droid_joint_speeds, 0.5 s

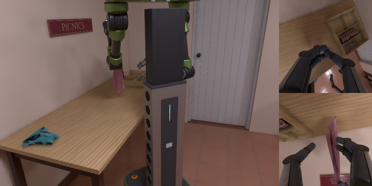R joints -16 -18 135 -25 -64 -91, 486 -112 310, 59 46 -67, -59 81 4, 53, tips 0 -36 146, 12 34 146, -12 34 147. L joints -9 30 118 40 -99 127, 625 57 496, 46 -12 -88, 17 -96 22, 0, tips 0 5 144, 12 -4 147, -12 0 145. Torso joints 788. Base. Camera -1204 649 726, 86 -38 -34, -41 -91 -3

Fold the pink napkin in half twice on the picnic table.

[0.00, 0.00, 0.00, 0.00, 0.00, 0.00, 0.58, 0.000, 0.000, 0.000, 0.000, 0.000, 0.000, 0.000, 0.000, 0.000, -0.02, 0.02, -0.01, -0.12, 0.03, 0.23, 1.00, 0.000, 0.000, 0.000, 0.000, 0.000, 0.000, 0.000, 0.000, 0.000, 0.000, 0.000, 0.000, 0.000]
